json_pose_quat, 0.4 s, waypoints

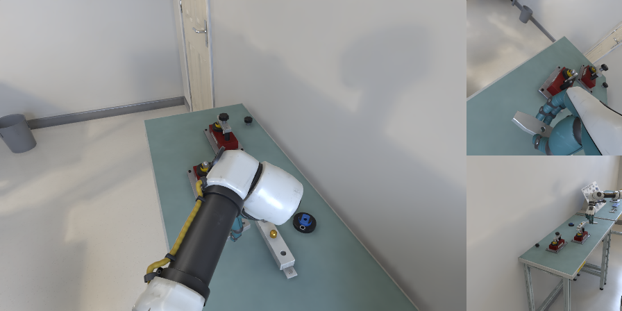R 431 -440 73, -1 0 -100, 66 75 -1, 19, tips 15 28 124, 24 61 126, 7 62 125, -10 42 56, -22 41 51. Base. Camera 105 -562 548, 74 26 -62, 33 -95 0
{"arm": {"position": [0.431, -0.440, 0.073], "rotation": [0.004, -0.352, -0.936, 0.002], "gripper": 0.019, "thumb": [0.015, 0.028, 0.124], "index": [0.024, 0.061, 0.126], "middle": [0.007, 0.062, 0.125], "ring": [-0.010, 0.042, 0.056], "little": [-0.022, 0.041, 0.051]}, "base": [0.000, 0.000, 0.000]}

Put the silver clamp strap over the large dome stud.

{"arm": {"position": [0.473, -0.411, 0.098], "rotation": [0.003, -0.559, -0.829, 0.002], "gripper": 0.004, "thumb": [0.019, 0.049, 0.117], "index": [0.022, 0.050, 0.121], "middle": [0.006, 0.053, 0.122], "ring": [-0.010, 0.043, 0.056], "little": [-0.021, 0.042, 0.051]}}
